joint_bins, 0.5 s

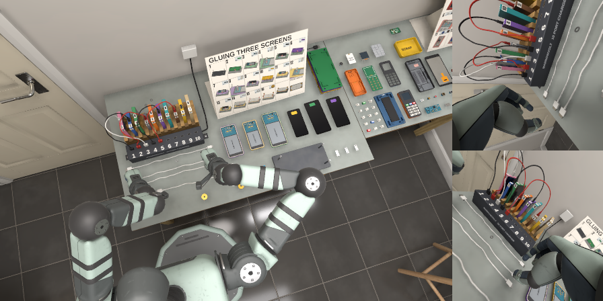R joints 114 58 74 135 65 21 -19, 440 -183 142, -1 14 -99, 100 9 0, 12, tips 12 22 105, 13 57 106, 5 36 63, -8 34 55. L joints 134 -13 43 119 63 5 19, 451 106 109, -1 46 -89, -100 1 1, 9, tips 13 -24 105, 13 -54 106, 5 -37 62, -8 -34 56. Torso joints 701. Base. Camera 181 -162 1253, 25 -10 -96, -28 -96 2

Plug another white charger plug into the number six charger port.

127 128 128 128 127 129 127 37 128 128 128 128 128 128 128 128 128 128 128 128 103 119 125 115 145 137 131 28 128 128 128 128 128 128 128 128 128 128 128 128 129 128 128 128
